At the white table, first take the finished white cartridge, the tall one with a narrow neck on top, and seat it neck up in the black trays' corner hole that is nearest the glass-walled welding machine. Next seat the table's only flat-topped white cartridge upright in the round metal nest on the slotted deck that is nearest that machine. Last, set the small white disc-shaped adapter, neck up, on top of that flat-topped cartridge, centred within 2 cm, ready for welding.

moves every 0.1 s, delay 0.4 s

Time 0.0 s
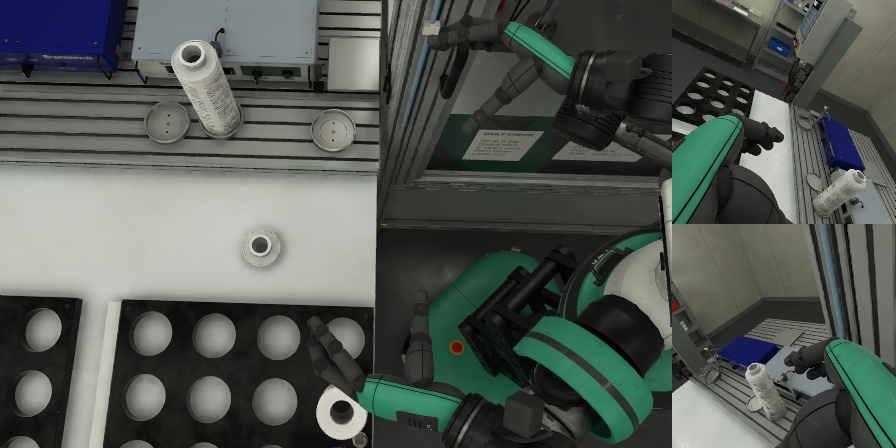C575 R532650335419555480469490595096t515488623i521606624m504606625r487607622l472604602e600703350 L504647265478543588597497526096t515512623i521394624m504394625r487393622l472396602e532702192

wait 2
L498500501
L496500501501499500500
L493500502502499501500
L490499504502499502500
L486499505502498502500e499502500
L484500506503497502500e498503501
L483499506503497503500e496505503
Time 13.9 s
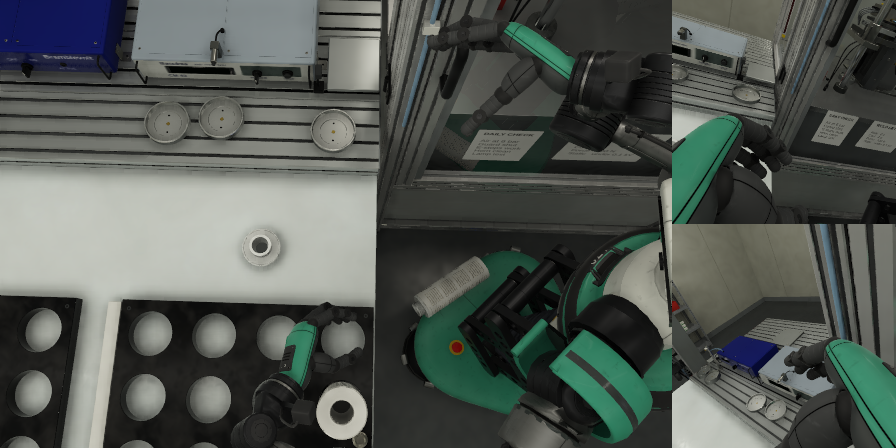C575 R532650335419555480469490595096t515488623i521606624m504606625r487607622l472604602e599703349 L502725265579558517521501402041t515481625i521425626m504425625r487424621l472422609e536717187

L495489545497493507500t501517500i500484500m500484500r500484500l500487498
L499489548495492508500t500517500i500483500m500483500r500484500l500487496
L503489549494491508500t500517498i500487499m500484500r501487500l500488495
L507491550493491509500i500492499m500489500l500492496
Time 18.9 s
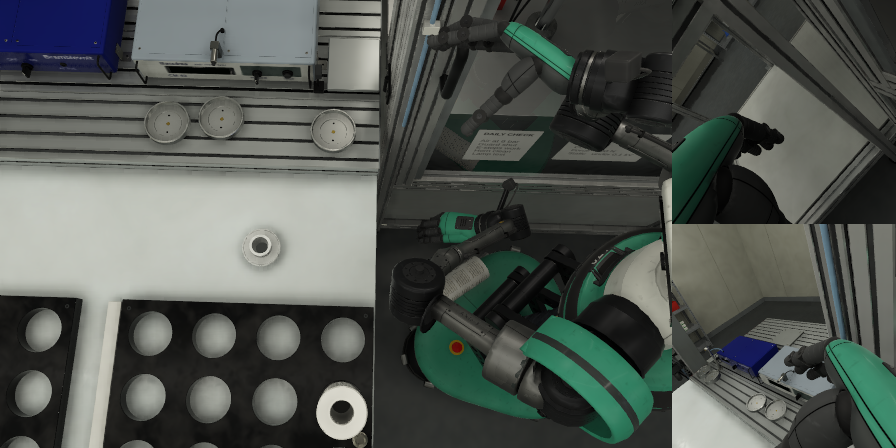C575 R532650335419555480469490595096t515488623i521606624m504606625r487607622l472604602e599703349 L568830331492599489595504470096t515513623i521396625m504394625r488393622l472395602e533747283

L515521492497501496500e524529476
L510519489496500497500e522523478
L506517489496500498500e518518481
L504513491497500499500e514512486
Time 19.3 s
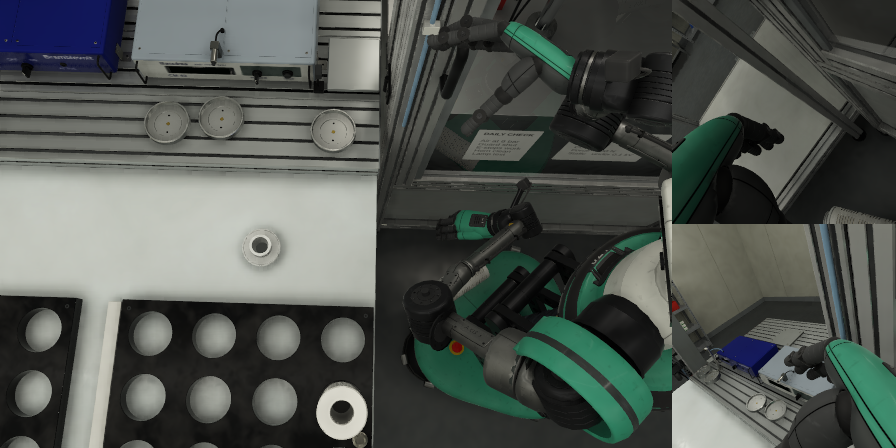C575 R532650335419555480469490595096t515488623i521606624m504606625r487607622l472604602e599703349 L581839334504599486593492465096t515513623i521396625m504394625r488393622l472395602e543765275

L503508493e509508491
L501503497
hold
L500500500
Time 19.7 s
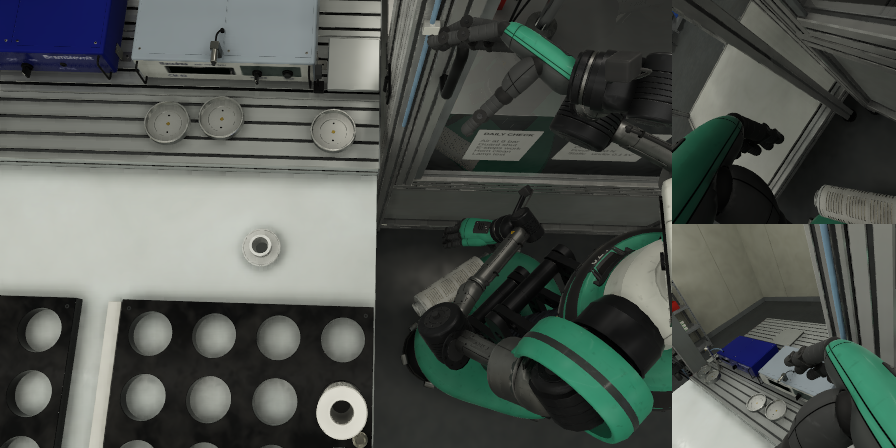C575 R532650335419555480469490595096t515488623i521606624m504606625r487607622l472604602e599703349 L586847330508598481592485465096t515513623i521396625m504394625r488393622l472395602e552775266

hold
hold
R501499499 L501502500e507507494
R501498499e500498501 L501506499499500500500e516517485
Re499499500 L501511498e521526481
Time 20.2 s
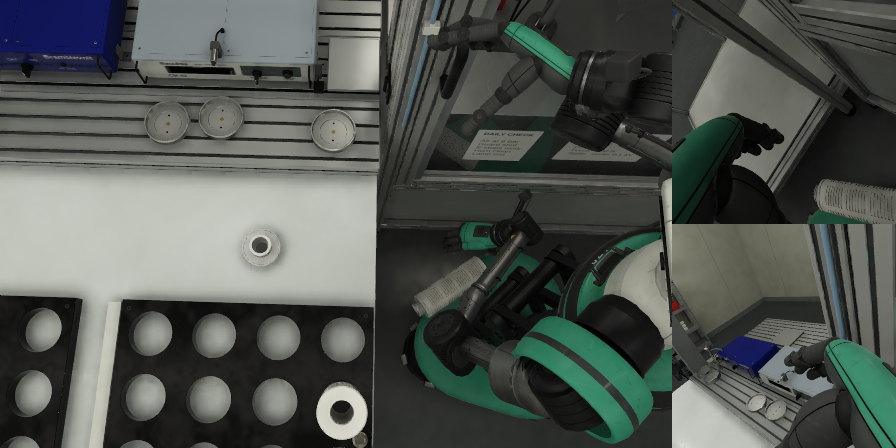C575 R532650335419555480469490595096t515488623i521606624m504606625r487607622l472604602e599703349 L587850328509597479592484465096t515513623i521396625m504394625r488393622l472395602e554777263

Re498500499 L501515499e522529481
Re498501498 L501517500e523530482
Re498501498 L500517500e523529484
Re498501498 L500516499500501500500e523526485
